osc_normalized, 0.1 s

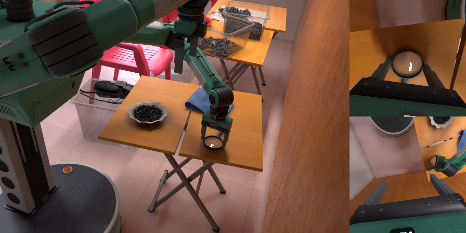R 529 87 1077, 0 0 -100, 0 100 0, 110. L 610 310 643, 0 0 -100, -99 14 0, 82. Camera 761 -674 1453, -26 77 -58, 93 36 6

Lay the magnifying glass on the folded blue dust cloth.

[0.000, 0.000, 0.000, 0.000, 0.000, 0.000, -1.00, 0.000, 0.000, 0.000, 0.000, 0.004, -0.013, -0.31]
